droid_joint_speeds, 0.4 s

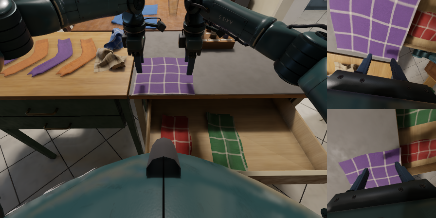R joints 85 13 -78 55 -100 97 -48, 590 -96 832, -1 0 -100, -100 1 1, 74. L joints 98 12 -106 56 105 -83 -49, 589 89 834, 0 0 -100, -100 1 0, 52. Torso joints 260. Base. Head 0 52. Camera 104 0 1181, 62 0 -79, 0 -100 0

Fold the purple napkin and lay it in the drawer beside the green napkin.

[-0.04, -0.40, -0.06, -0.89, -0.07, -0.25, -0.45, 0.53, -0.31, -0.44, 0.04, -1.04, -0.04, -0.02, -0.56, 0.53, 0.000, 0.000, 0.000, 0.000, 0.00, 0.00]
